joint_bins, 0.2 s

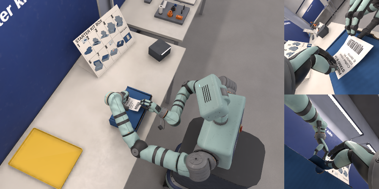R joints 51 25 -67 122 -28 -111 117, 501 -22 909, 94 2 -34, 34 -12 93, 14, tips 13 26 105, 18 53 105, 3 52 105. L joints 81 19 -24 65 107 -108 -9, 608 -17 890, 1 -3 -100, -2 100 -3, 8, tips 13 -29 104, 17 -49 105, 4 -49 105. Torso joints 144. Base. Camera 234 584 2137, 21 -47 -86, -91 -41 0

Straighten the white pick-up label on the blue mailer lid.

127 127 127 129 127 127 127 46 128 128 128 128 128 128 128 128 128 128 128 128 127 128 128 127 24 128 128 128 128 128 128 128 128 128 128 128 128 128
